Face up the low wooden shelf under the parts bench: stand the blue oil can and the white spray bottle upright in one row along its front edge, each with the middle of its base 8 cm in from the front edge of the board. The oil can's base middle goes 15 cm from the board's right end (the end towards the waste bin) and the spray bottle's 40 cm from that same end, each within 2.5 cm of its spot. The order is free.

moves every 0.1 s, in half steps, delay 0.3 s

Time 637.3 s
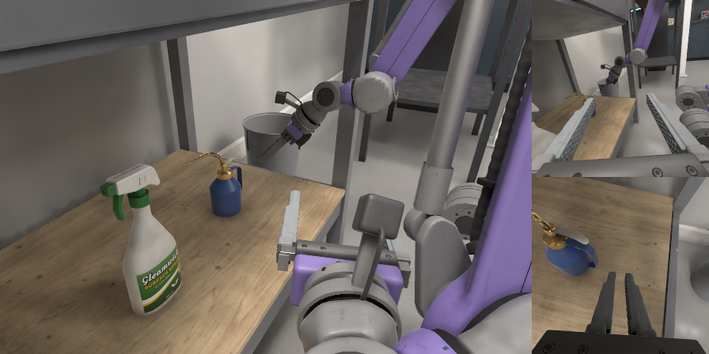C529 R496608469436574520531500595014e587483429 L518556337513507599599505487080e542471299

R481502474500496500500
R468508461500494500500
R457516456499494502500
R456528469501494503500
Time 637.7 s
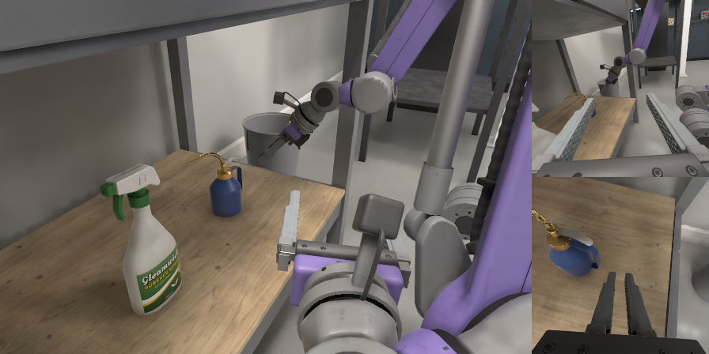C529 R495608466436575520530500595014e586483429 L518556337513507599599505487080e542471299

R458534487
R467532500500498500500
R475528503
R478524505
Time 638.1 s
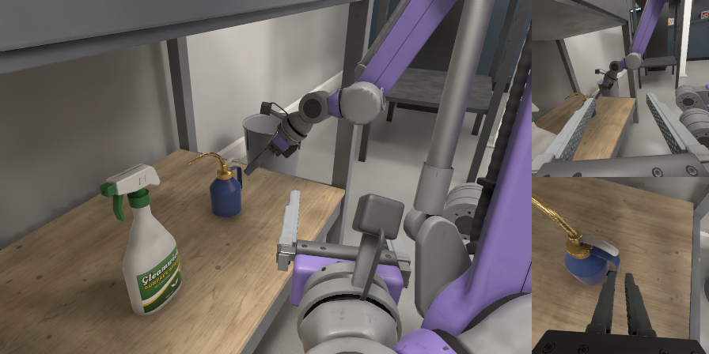C529 R486612459435574517526500597014e583489425 L518556337513507599599505487080e542471299

R482520505
R489512502
hold
R500500500
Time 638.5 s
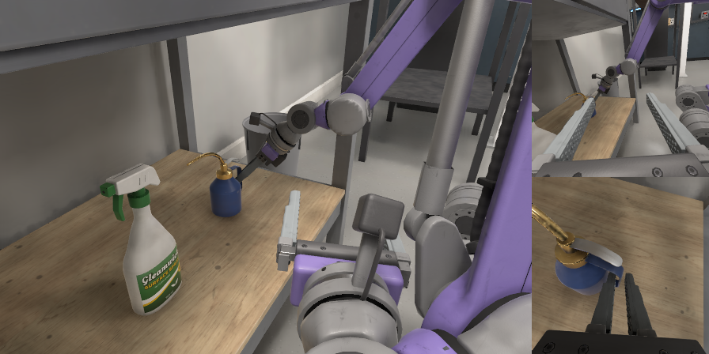C529 R480618460435574517525500597014e581497425 L518556337513507599599505487080e542471299

hold
R500500500500500500486
hold
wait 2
R503498499
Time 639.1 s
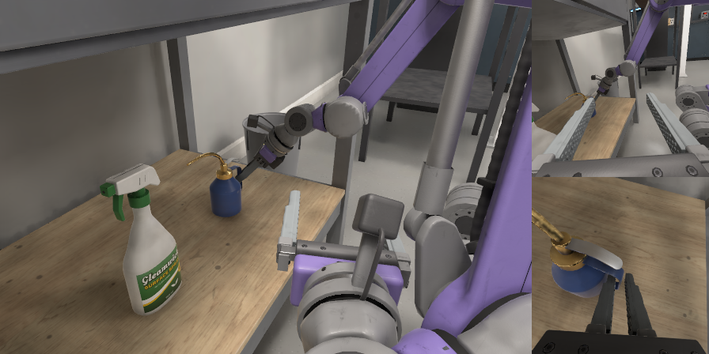C529 R479619460435574517525500597014e581500425 L518556337513507599599505487080e542471299

R503490499
R504478500
R514468500
R526466500
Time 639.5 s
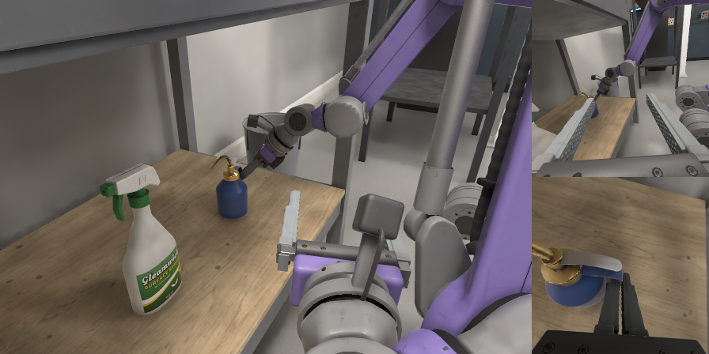C529 R479619460435574517525500597003e581500425 L518556337513507599599505487080e542471299

R528474501
R522484500
R512494500
R504498500
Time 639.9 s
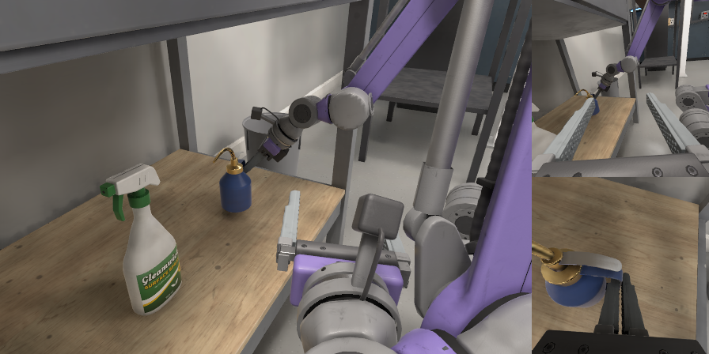C529 R483614460435574517525499597003e582493425 L518556337513507599599505487080e542471299

hold
hold
R519496500497502501500
R541496503497504501500
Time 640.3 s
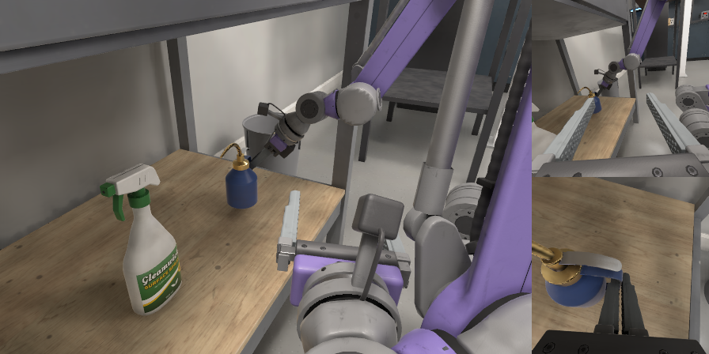C529 R486612460435574517525500597003e583490426 L518556337513507599599505487080e542471299

R566496504497508501500
R583498504498510499500
R593500503498512499500
R597504505497512501500
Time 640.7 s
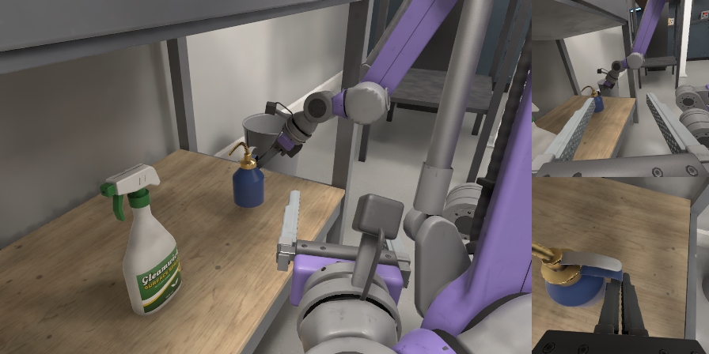C529 R492612461435574518527500596003e584488426 L518556337513507599599505487080e542471299

R591510506497510501500
R581518504498508499500
R556524502
R528526501
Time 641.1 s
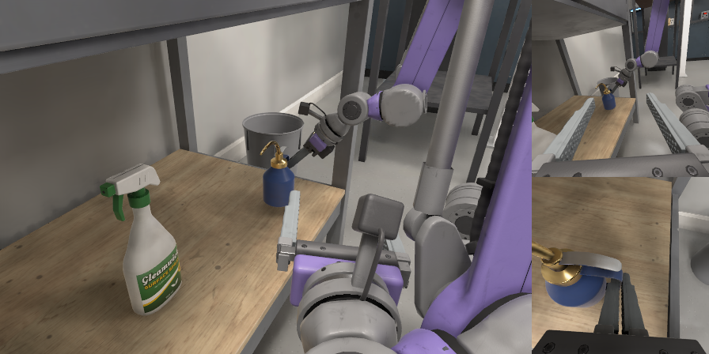C529 R512612462437574523535501594003e587482429 L518556337513507599599505487080e542471299

R510522499
R503516499
R501508498
hold
